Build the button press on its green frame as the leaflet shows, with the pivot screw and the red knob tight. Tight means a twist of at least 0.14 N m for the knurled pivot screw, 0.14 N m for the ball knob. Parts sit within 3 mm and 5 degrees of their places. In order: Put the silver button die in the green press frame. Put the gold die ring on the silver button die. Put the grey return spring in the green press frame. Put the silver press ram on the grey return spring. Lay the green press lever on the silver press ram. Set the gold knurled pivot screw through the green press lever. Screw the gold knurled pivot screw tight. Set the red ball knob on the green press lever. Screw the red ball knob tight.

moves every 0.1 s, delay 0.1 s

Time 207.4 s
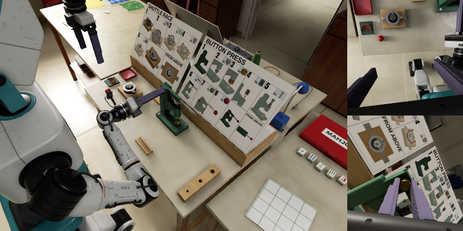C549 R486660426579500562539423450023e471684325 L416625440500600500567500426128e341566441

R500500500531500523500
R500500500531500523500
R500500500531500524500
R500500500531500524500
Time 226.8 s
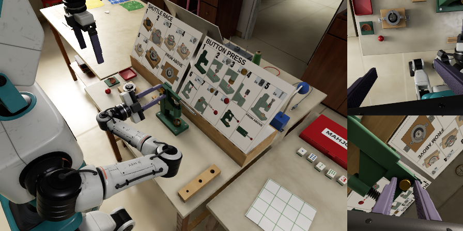C549 R486659426579500562468415541037e491655338 L416625440500600500567500426128e341566441

R500500500500500500500
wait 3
R499500501500500501496
hold
R500501500500500500500
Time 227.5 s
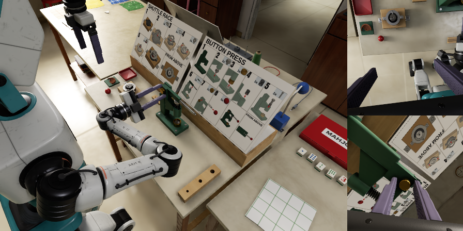C549 R485659426579501562468415542037e491655338 L416625440500600500567500426128e341566441

hold
R501500499500500500496
hold
R500500500500500500496
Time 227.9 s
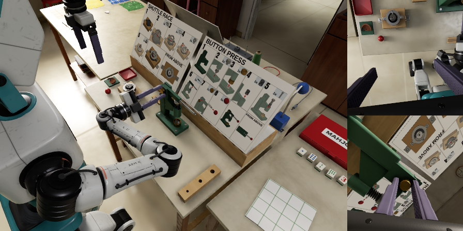C549 R486660426579501562468415542029e491655338 L416625440500600500567500426128e341566441

hold
R500500500500500500496
hold
R500500500500500500496
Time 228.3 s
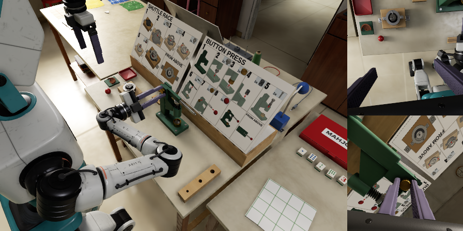C549 R486660426579501562468415542023e491655338 L416625440500600500567500426128e341566441

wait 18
R500500500500500500514
hold
hold
hold
hold
hold
hold
hold
hold
hold
hold
hold
hold
hold
R499500500
R499500499
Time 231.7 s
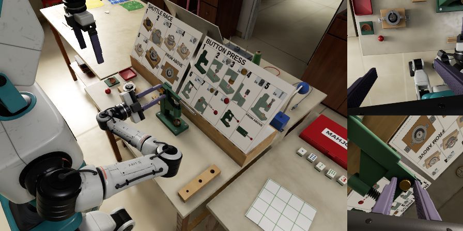C549 R486660426579501562468415542037e491655338 L416625440500600500567500426128e341566441

hold
hold
R500500500
hold
R500500500500500500496
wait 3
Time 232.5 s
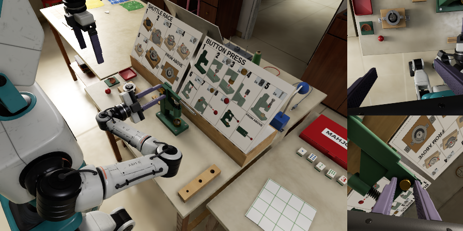C549 R485660426579501562468415542037e491655338 L416625440500600500567500426128e341566441

R500500500500500500496
hold
R500500500500500500496
hold
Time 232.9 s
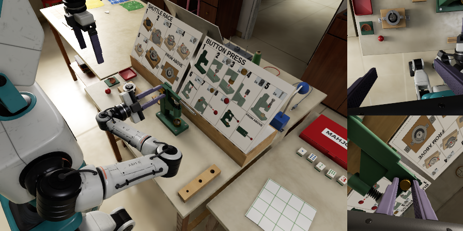C549 R485660426579501562468415542029e491655338 L416625440500600500567500426128e341566441

R500500500500500500496
hold
R500500500500500500496
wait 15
R500500500503500502500
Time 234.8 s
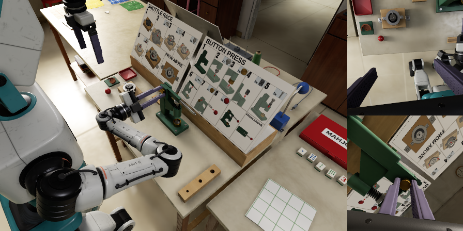C549 R485660426579501562468415542023e491655338 L416625440500600500567500426128e341566441

R500500500508500506500
R500500500511500508500
R500500500510500508500
R500500500507500506500
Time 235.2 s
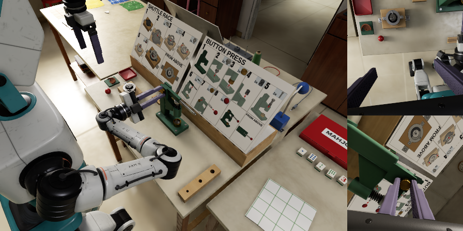C549 R485660426579500562474409533023e491657337 L416625440500600500567500426128e341566441

R500500500505500504500
R500500500504500503500
R500500500504500503500
R500500500505500503500
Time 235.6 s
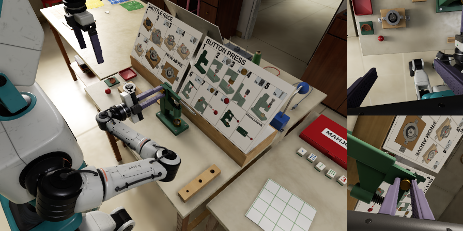C549 R485660426579501562481405526023e490659336 L416625440500600500567500426128e341566441

R500500500505500503500
R500500500504500503500
R500500500504500504500
R501500500504500504500
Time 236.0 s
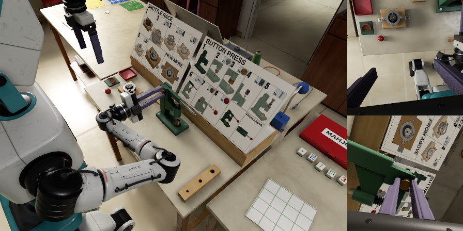C549 R485660426579500562485403519023e489660336 L416625440500600500567500426128e341566441

R501500500504500503500
R501500500504500503500
R500500501504500503500
R500500501504500503500
